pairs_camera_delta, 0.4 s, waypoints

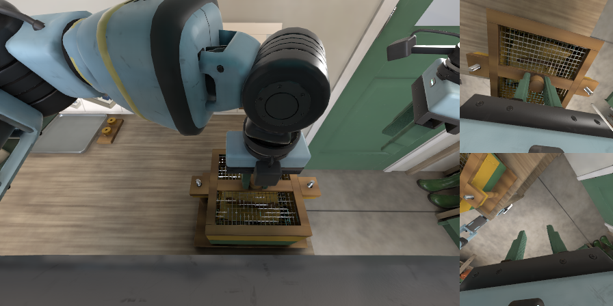R 310 -28 312, 0 59 81, 52 -69 51, 42. L 50 57 320, 0 59 81, 100 1 0, 27. Base. Head 0 54. Camera 448, 0 -59 -81

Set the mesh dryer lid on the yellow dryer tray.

R: position x=+0 y=+0 z=+0 | L: position x=+0 y=+1 z=+2 rotation rx=-0.2 ry=+0.0 rz=-0.5 grip=+21 | base forward=+0 left=+0 turn_left=+0.0
